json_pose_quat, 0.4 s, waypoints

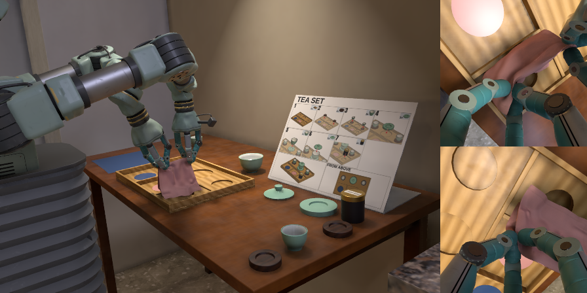R 549 -25 114, 3 0 -100, -100 0 -3, 0, tips 0 -3 148, 10 8 147, -6 2 146. L 453 -31 116, 38 0 -93, 93 0 38, 0, tips 0 5 148, 11 -6 148, -6 -2 147. Base. Camera -21 -1081 442, 53 81 -24, 83 -56 -7
{"right": {"position": [0.549, -0.025, 0.114], "rotation": [0.012, -0.706, 0.709, -0.010], "gripper": 0.000, "thumb": [0.000, -0.003, 0.148], "index": [0.010, 0.008, 0.147], "middle": [-0.006, 0.002, 0.146]}, "left": {"position": [0.453, -0.031, 0.116], "rotation": [0.134, 0.695, 0.693, 0.136], "gripper": 0.000, "thumb": [0.000, 0.005, 0.148], "index": [0.011, -0.006, 0.148], "middle": [-0.006, -0.002, 0.147]}, "base": [0.000, 0.000, 0.000]}

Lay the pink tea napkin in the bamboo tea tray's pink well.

{"right": {"position": [0.549, 0.075, 0.068], "thumb": [0.000, 0.008, 0.143], "index": [-0.001, -0.001, 0.141], "middle": [0.004, -0.003, 0.140]}, "left": {"position": [0.454, 0.071, 0.070], "rotation": [0.134, 0.695, 0.694, 0.136], "thumb": [0.000, -0.006, 0.142], "index": [-0.004, 0.002, 0.140], "middle": [0.006, 0.003, 0.140]}}
